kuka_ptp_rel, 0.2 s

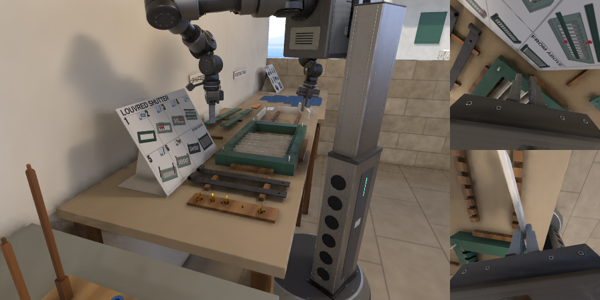R joints 73 43 -123 132 -54 -42 29, 302 -254 103, 8 10 -99, -66 -74 -13, 7. L joints 85 64 -123 134 -63 -26 32, 302 380 159, 0 0 -100, 84 -54 0, 15. Torso joints 942. Base. Camera -545 1032 446, 71 -60 -37, -65 -76 0

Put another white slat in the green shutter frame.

R: PTP_REL {A1 -0.56, A2 -2.57, A3 1.50, A4 1.22, A5 0.24, A6 -1.23, A7 -4.55}
R: GRIP(0.0)
L: PTP_REL {A1 -0.01, A2 0.01, A3 0.00, A4 -0.04, A5 0.02, A6 0.02, A7 -0.05}
